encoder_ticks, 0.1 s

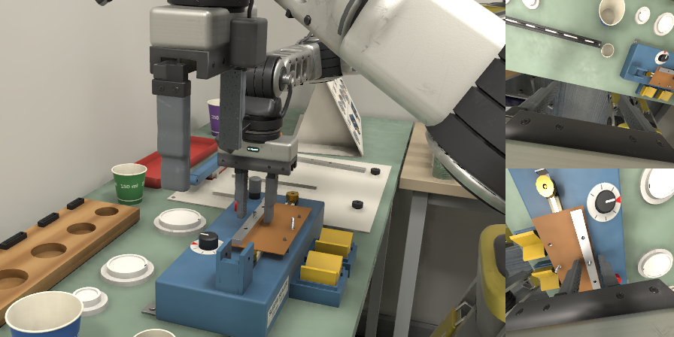R joints 79 10 -88 99 -101 92 -1, 365 34 909, 0 0 -100, 100 0 0, 32. L joints 157 86 -127 117 -72 115 -147, 302 394 1112, 0 0 -100, 0 -100 0, 110. Torso joints 413. Base. Camera 122 837 1261, 28 -90 -32, -95 -31 4
2943,2158,1052,3177,900,3100,2035,32,3836,3031,602,3375,1226,3354,375,110,413,0,0,2048

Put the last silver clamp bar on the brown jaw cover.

2966,2167,1075,3189,927,3122,2048,32,3836,3030,602,3375,1226,3354,375,110,413,0,0,2048
